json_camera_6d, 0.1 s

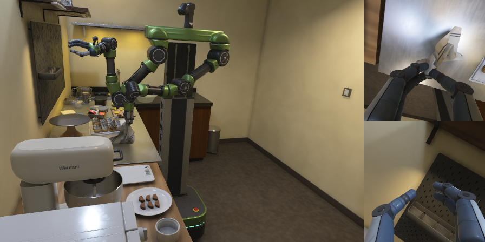R -605 -404 1399, -83 6 -55, -38 -80 47, 33, tips 0 -26 145, 12 25 147, -12 25 147. L -333 12 1575, -7 95 31, -52 -30 80, 0, tips 0 17 143, 12 0 145, -12 0 145. Camera 1606, 7 -95 -31
{"right": {"position": [-0.605, -0.404, 1.399], "rotation": [0.412, -0.599, -0.687, -0.376, -0.798, 0.471], "gripper": 0.033, "thumb": [0.000, -0.026, 0.145], "index": [0.012, 0.025, 0.147], "middle": [-0.012, 0.025, 0.147]}, "left": {"position": [-0.333, 0.012, 1.575], "rotation": [-0.849, 0.107, -0.518, -0.524, -0.302, 0.796], "gripper": 0.000, "thumb": [0.000, 0.017, 0.143], "index": [0.012, 0.000, 0.145], "middle": [-0.012, 0.000, 0.145]}}

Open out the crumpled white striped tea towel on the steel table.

{"right": {"position": [-0.602, -0.430, 1.390], "rotation": [0.412, -0.599, -0.687, -0.376, -0.798, 0.471], "gripper": 0.034, "thumb": [0.000, -0.026, 0.145], "index": [0.012, 0.025, 0.146], "middle": [-0.012, 0.025, 0.146]}, "left": {"position": [-0.331, -0.013, 1.567], "rotation": [-0.849, 0.107, -0.518, -0.524, -0.302, 0.796], "gripper": 0.000, "thumb": [0.000, 0.004, 0.138], "index": [0.012, 0.012, 0.139], "middle": [-0.012, 0.012, 0.139]}}
